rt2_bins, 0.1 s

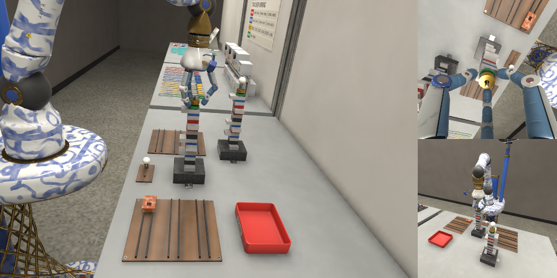R 486 67 266, 0 0 -100, -99 15 0, 41, tips 0 -28 147, 25 14 147, -25 14 146. Base. Camera 441 -706 513, 12 89 -43, 99 -8 10

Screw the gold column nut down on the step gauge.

0 128 128 128 128 128 128 205 128 132 128 124 126 128 132 126 128 128 128 128
